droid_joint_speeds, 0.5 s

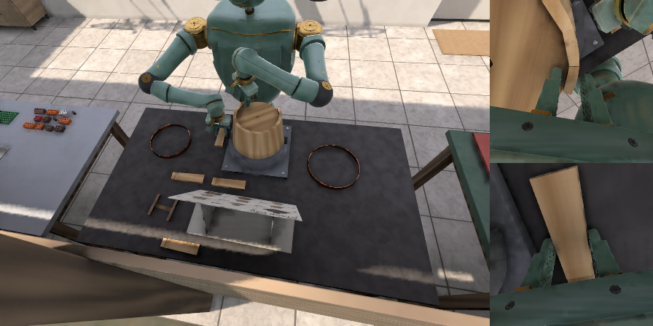R joints 86 36 -104 123 96 -94 119, 366 -122 14, 0 0 -100, 1 -100 0, 40. L joints 93 15 -67 116 -133 135 5, 360 11 241, -9 -9 -99, -71 -70 12, 24. Torso joints 267. Base. Camera 1078 182 943, -51 -14 -85, -17 98 -6

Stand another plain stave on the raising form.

[0.09, 0.05, 0.05, 0.06, 0.14, 0.00, 0.03, 0.74, 0.08, 0.00, 0.05, -0.03, 0.05, 0.03, -0.01, 0.73, 0.000, 0.000, 0.000, 0.000]
